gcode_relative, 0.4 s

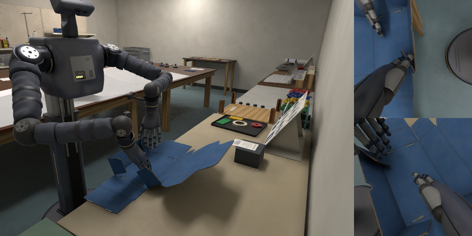R 482 -119 849, -59 -4 -81, 61 64 -47, 30, tips 56 104 75, 27 143 97, 4 154 102, -18 145 97, -40 123 85. L 407 131 885, -30 46 -84, -47 69 55, 28, tips 55 -104 75, 26 -144 96, 4 -149 108, -18 -145 97, -40 -123 85. Base. Camera 1071 -721 1347, -48 81 -34, 85 52 3

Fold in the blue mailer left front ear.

T1 G91 G1 X0.0 Y0.0 Z0.0 A0.0 B0.0 C0.0 S26.8
T1 M100 (middle) 0.8 -0.7 0.9
T1 M100 (ring) 0.8 -0.1 1.2
T2 G91 G1 X-14.2 Y-12.3 Z-14.3 A0.1 B-0.1 C-1.2 S26.8
T2 M100 (index) 0.0 1.1 0.6
T2 M100 (middle) 0.0 4.2 4.1
